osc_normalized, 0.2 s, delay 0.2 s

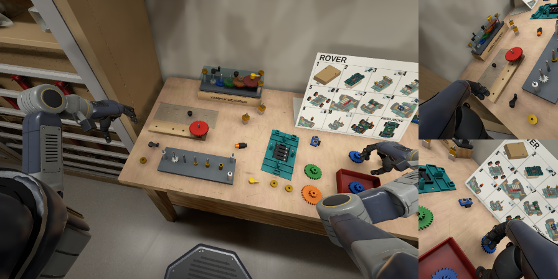R 531 -461 76, 0 0 -100, 96 27 0, 39, tips 15 20 124, 24 74 126, 7 74 125, -10 40 66, -21 39 59. L 439 386 163, 0 0 -100, -90 43 0, 90, tips 15 6 124, 24 -99 125, 7 -99 125, -10 -40 66, -21 -39 59. Base. Head 12 55. Camera 104 15 685, 56 12 -82, 21 -98 0

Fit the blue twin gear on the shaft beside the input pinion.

[0.142, -0.016, -0.045, 0.003, -0.003, 0.027, 0.18, 0.000, 0.000, 0.000, 0.000, 0.000, 0.000, 0.000, 0.000, 0.000, 0.000, 0.000, 0.000, 0.000, 0.000, 0.000, 0.000, 0.000, 0.000, 0.000, 0.000, 0.000, -0.87, 0.000, 0.000, 0.000, 0.000, 0.000, 0.000, 0.000, 0.000, 0.000, 0.000, 0.000, 0.000, 0.000, 0.000, 0.000, 0.000, 0.000, 0.000, 0.000, 0.000]
